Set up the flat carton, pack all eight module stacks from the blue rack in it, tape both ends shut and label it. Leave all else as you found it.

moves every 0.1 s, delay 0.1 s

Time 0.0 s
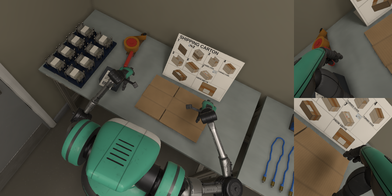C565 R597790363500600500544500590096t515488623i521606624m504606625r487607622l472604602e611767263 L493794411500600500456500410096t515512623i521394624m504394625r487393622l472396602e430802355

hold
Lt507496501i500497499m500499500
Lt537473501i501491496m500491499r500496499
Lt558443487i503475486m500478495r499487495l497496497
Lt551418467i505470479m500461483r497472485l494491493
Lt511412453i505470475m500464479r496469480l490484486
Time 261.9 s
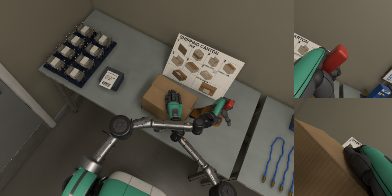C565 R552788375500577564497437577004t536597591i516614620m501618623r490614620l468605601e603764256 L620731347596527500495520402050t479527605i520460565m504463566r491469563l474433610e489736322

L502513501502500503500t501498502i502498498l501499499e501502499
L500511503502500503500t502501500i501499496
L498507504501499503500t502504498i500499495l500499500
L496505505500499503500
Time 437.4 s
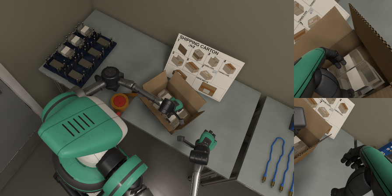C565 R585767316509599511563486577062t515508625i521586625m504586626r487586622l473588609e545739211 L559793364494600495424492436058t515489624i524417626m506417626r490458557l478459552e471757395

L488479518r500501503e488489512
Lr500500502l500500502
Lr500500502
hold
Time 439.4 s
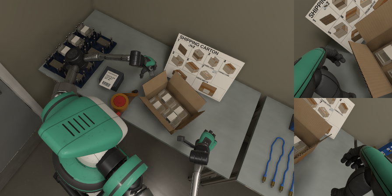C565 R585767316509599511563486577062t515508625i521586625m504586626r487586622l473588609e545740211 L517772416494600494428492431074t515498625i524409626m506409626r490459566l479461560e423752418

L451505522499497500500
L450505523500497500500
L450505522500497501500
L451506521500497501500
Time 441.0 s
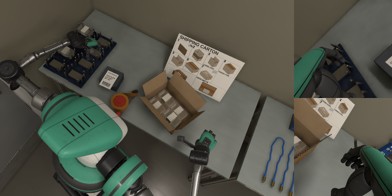C565 R584767316509599511563486577062t515508625i521586625m504586626r487586622l473588609e545740211 L437784452495600493442491419074t515498625i524409626m506409626r490459566l479461560e358735384

L454511521500498500500
L455510520500498500500
L456511520500497501500
L457513521
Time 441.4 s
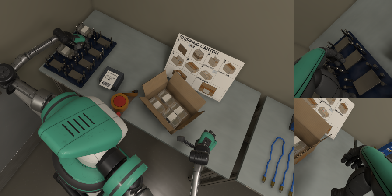C565 R584767316509599511563486577062t515508625i521586625m504586626r487586622l473588609e545739211 L418789460496600492444491418074t515498625i524409626m506409626r490459566l479461560e355734378

L458514521501497500500
L457513519501497500500
L459515517500497500500
L463519515500496500500
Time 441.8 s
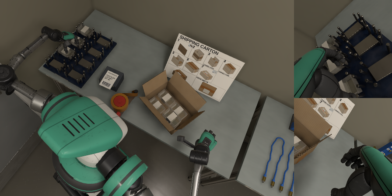C565 R585767316509599511563486577062t515508625i521586625m504586626r487586622l473588609e545739211 L400794469496600492447491415074t515498625i524409626m506409626r490459566l479461560e354734377

L472522511
L484523507501498501500
L494523503
L498523501
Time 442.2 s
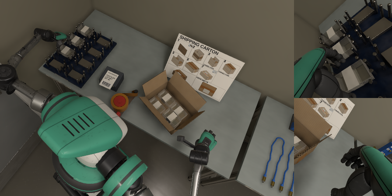C565 R584767316509599511563486577062t515508625i521586625m504586626r487586622l473588609e545739211 L389803474496600492451491414074t515498625i524409626m506409626r490459566l479461560e355736379

L498521500
L499516500
L499510500
hold
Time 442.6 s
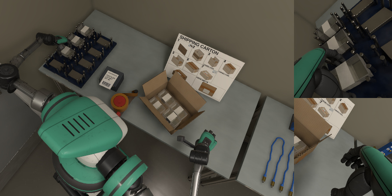C565 R585767316509599511563486577062t515508625i521586625m504586626r487586622l473588609e545739211 L388811474496600493451491413074t515498625i524409626m506409626r490459566l479461560e355737380

hold
hold
hold
Lt500498500i500501500m500503500
Lt500495500i500503500m500505500
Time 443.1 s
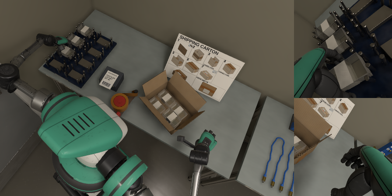C565 R585767316509599511563486577062t515508625i521586625m504586626r487586622l473588609e545739211 L388813474496600493451491413074t515498625i524409626m506409626r490459566l479461560e355737380

hold
Lt500496500i500504500m500505500
Lt500496500i500503500m500505500
Lt500496500i500504500m501505500
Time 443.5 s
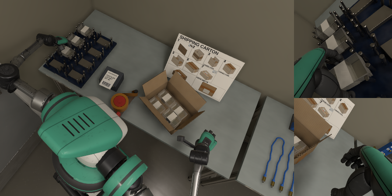C565 R585767316509599511563486577062t515508625i521586625m504586626r487586622l473588609e545739211 L388813474496600493451491413065t515493625i524413626m506415626r490459566l479461560e355737380

Lt500496500i500504500m501505500
Lt500496500i500504500m500501500
Lt500496500i500504500
Lt500496500i500505500
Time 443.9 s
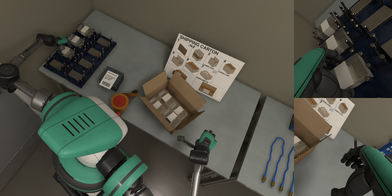C565 R585767316509599511563486577062t515508625i521586625m504586626r487586622l473588609e545739211 L388813474496600493451492413056t515488625i524417626m506418626r490459566l479461560e355737381

Lt500496500
Lt500496500i500499500
Li500502499m500503499
Lt501491499i499506499m500506499r500500498l500500498
Lt501485498i499510499m500509498r500500497l500500497
Lt501484497m500509498l501500497
L500499500t501483497i499511499m500510498r500500497l501500497
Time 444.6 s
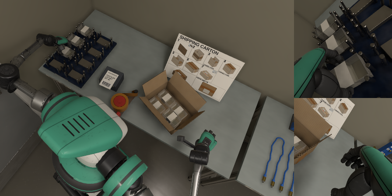C565 R585767316509599511563486577062t515508625i521586625m504586626r487586622l473588609e545739211 L388813474496600493451491413051t515485624i524419625m506419625r490459564l479461558e355737381

Lr500500497
Ll500500498
Lr500500497l500500498
hold
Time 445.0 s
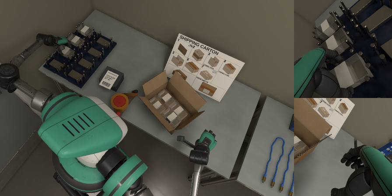C565 R585767316509599511563486577062t515508625i521586625m504586626r487586622l473588609e545739211 L388813474496600493451492413050t515485624i524419625m506419625r490460561l479461555e355737381

L500499500r500499497l500499498
L500494500
L501487500
L500480500i499510499r499499498l500499499
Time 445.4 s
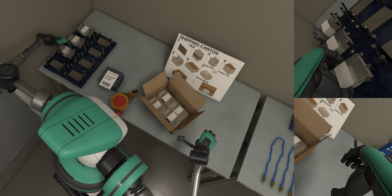C565 R584767316509599511563486577062t515508625i521586625m504586626r487586622l473588609e545739211 L388812474496600493451492413050t515485624i524420625m506419625r490459558l479460553e355737380

L500476500
L501472499e497500495
L506471496499502500500r500499499l500499499
L519473490499503500500
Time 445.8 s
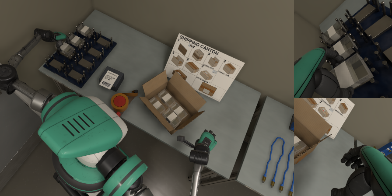C565 R585767316509599511563486577062t515508625i521586625m504586626r487586622l473588609e545739211 L388801474496600493451492413050t515485624i524420625m506419625r490458556l478459552e354736378

L533476484500504500500
L542478481500504500500
L544481480500504500500
L544484481
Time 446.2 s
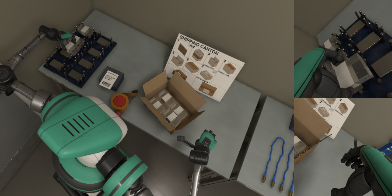C565 R585767316509599511563486577062t515508625i521586625m504586626r487586622l473588609e545739211 L402791468495600493446491416050t515485624i524420625m506420625r490457556l478458551e354734376

L543485481499502499500
L544486481499503499500
L545485480500503500500
L545486480500503500500e506505512
